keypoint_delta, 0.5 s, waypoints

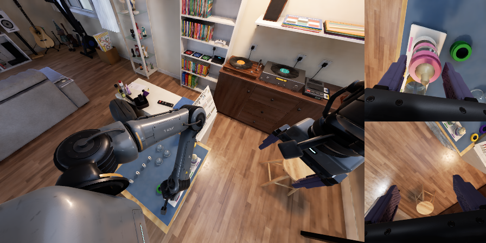R 253 312 97, 0 100 0, -42 0 91, 94. L -62 846 75, 0 100 0, -88 0 48, 64. Base. Camera 1737, 0 81 58, 100 0 0

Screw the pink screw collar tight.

R500500500 L500501499490500469509500529 B500500500
